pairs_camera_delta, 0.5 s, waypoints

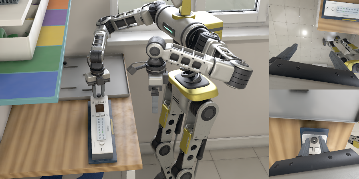R -176 25 1960, 0 86 52, 93 -20 32, 30. L 72 40 1428, 1 86 51, 4 -51 86, 110. Base. Camera 1075, -1 -86 -51

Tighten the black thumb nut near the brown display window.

R: position x=+0 y=-1 z=+0 rotation rx=-0.3 ry=-20.4 rz=-12.0 grip=-3 | L: position x=+0 y=+0 z=+0 | base forward=+0 left=+0 turn_left=+0.0
